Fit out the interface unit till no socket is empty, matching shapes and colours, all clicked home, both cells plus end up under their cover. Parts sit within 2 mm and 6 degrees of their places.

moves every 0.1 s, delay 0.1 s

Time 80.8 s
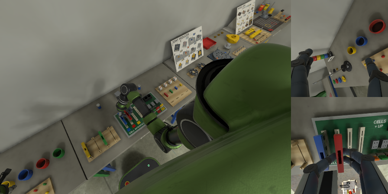C557 R469702346510599496578495562011t500486645i512514646m488513647e529653289 L334667244425562522560578482126t500575645i512426647m488426647e441654212 E463557

hold
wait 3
R501501499
hold
hold
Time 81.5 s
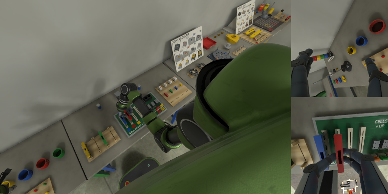C557 R469703346509599495578496562011t500486645i512514646m488513647e529653289 L334667244425562522560578482126t500575645i512426647m488426647e441654212 E463557

hold
hold
R501501499
R501503499
R501504499
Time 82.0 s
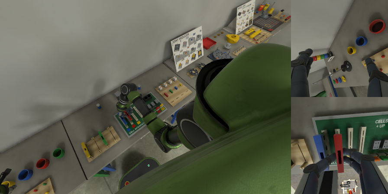C557 R469703346509599495578496562011t500486645i512514646m488513647e529653289 L334667244425562522560578482126t500575645i512426647m488426647e441654212 E463557

hold
hold
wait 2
R500505500t500525487i500480491m500478490
R500509500t500527485i500478490m500476489
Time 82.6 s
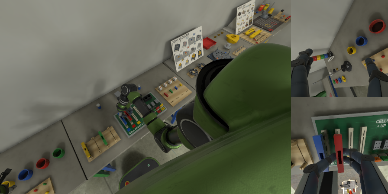C557 R469704346510599495578495562011t500486645i512514646m488513647e529653289 L334667244425562522560578482126t500575645i512426647m488426647e441654212 E463557

R501513500i500478489m500475488
R501514499i500477489
R502513499
R501509499
